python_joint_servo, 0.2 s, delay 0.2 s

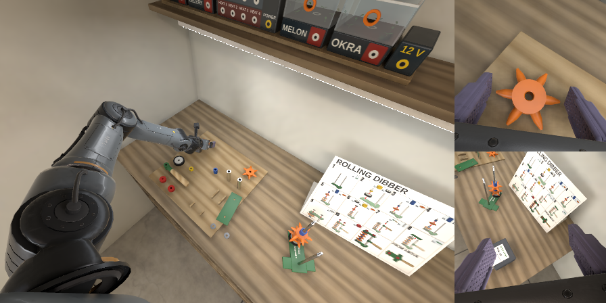R joints 145 64 -131 81 -65 55 -150, 542 -398 553, 30 66 -69, 94 -10 32, 94. L joints 50 73 -103 70 -2 -25 -53, 457 712 31, 53 47 -71, 67 -74 0, 94. Torso joints 671. Base. Camera 200 63 837, 32 52 -79, 85 -53 0
right.servo_j([2.525, 1.120, -2.290, 1.405, -1.130, 0.954, -2.626])
right.gripper.move(0.094)
left.servo_j([0.868, 1.275, -1.806, 1.224, -0.039, -0.432, -0.927])
left.gripper.move(0.094)
torso.move(0.671)
base.move(0.000, 0.000, 0.000)

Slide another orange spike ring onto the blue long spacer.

left.servo_j([0.868, 1.273, -1.805, 1.220, -0.040, -0.430, -0.927])
left.gripper.move(0.068)
